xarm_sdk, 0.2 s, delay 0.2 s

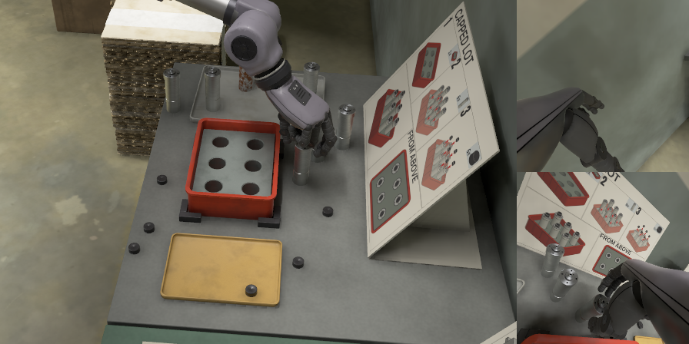R 524 -400 914, 0 0 -100, 99 -17 0, 45, tips 15 17 124, 23 77 126, 5 77 125, -11 40 66, -27 37 60. L 593 425 1036, 0 0 -100, -100 0 0, 96, tips 15 12 123, 26 -105 124, 5 -106 125, -16 -106 122, -40 -102 103. Base. Camera 647 -1364 1751, -15 71 -69, 97 24 4
right.set_servo_cartesian([523.9, -399.5, 914.5, -179.9, 0.2, 80.3])
right.set_gripper_position(399)
right.move_thumb(15.3, 16.9, 124.4)
right.move_index(23.2, 76.9, 125.9)
right.move_middle(5.0, 77.0, 125.5)
right.move_ring(-11.3, 40.0, 66.1)
right.move_little(-27.0, 37.2, 59.5)
left.set_servo_cartesian([592.5, 424.8, 1035.7, -180.0, 0.0, -90.0])
left.set_gripper_position(850)
left.move_thumb(15.0, 12.0, 123.1)
left.move_index(25.9, -105.4, 124.4)
left.move_middle(5.0, -106.2, 125.3)
left.move_ring(-16.1, -106.3, 121.7)
left.move_little(-39.7, -102.0, 103.2)
base.move(0.0, 0.0, 0.0)

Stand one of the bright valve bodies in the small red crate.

right.set_servo_cartesian([523.9, -399.7, 912.6, -180.0, 0.2, 80.3])
right.set_gripper_position(391)
right.move_thumb(15.3, 18.7, 124.5)
right.move_index(23.2, 74.4, 125.9)
right.move_middle(5.0, 75.1, 125.5)
right.move_ring(-11.3, 40.0, 65.5)
right.move_little(-27.1, 37.1, 59.5)
left.set_servo_cartesian([592.4, 424.8, 1035.6, -180.0, 0.0, -90.0])
base.move(0.0, -0.2, 0.0)
